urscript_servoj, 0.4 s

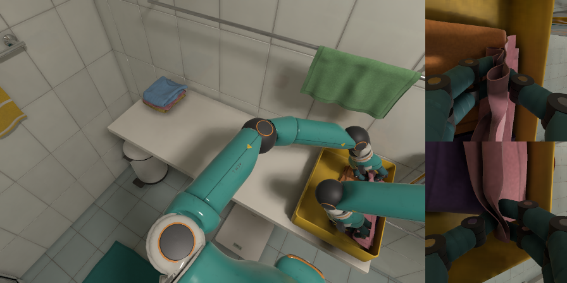R joints 125 29 -112 109 -86 85 1, 416 -103 925, 23 -52 -82, 5 -84 55, 0, tips 0 -6 144, 12 8 145, -12 8 145. L joints 103 26 -91 59 -68 42 -37, 629 -100 924, 25 -53 -81, 5 -83 55, 0, tips 0 10 146, 12 -6 148, -12 -6 147. Torso joints 463. Base. Camera -7 93 1667, 48 37 -79, 58 -81 -2
servoj([2.1805, 0.5066, -1.9506, 1.8966, -1.5012, 1.4765, 0.0248]) # right
rq_move(255) # right
set_thumb([0.000, -0.006, 0.144]) # right
set_index([0.012, 0.008, 0.145]) # right
set_middle([-0.012, 0.008, 0.145]) # right
servoj([1.8026, 0.4597, -1.5921, 1.0274, -1.1791, 0.7259, -0.6440]) # left
rq_move(255) # left
set_thumb([0.000, 0.010, 0.146]) # left
set_index([0.012, -0.006, 0.148]) # left
set_middle([-0.012, -0.006, 0.147]) # left
set_torso([0.463])
set_base([0.000, 0.000, 0.0000])

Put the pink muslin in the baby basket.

servoj([2.1641, 0.4031, -1.9599, 1.8129, -1.4811, 1.5263, 0.0273]) # right
set_thumb([0.000, 0.005, 0.138]) # right
set_index([0.012, 0.000, 0.142]) # right
set_middle([-0.012, -0.001, 0.142]) # right
servoj([1.7481, 0.5157, -1.5627, 1.0880, -1.1705, 0.6603, -0.6784]) # left
set_thumb([0.000, -0.008, 0.137]) # left
set_index([0.012, 0.009, 0.140]) # left
set_middle([-0.012, 0.008, 0.141]) # left
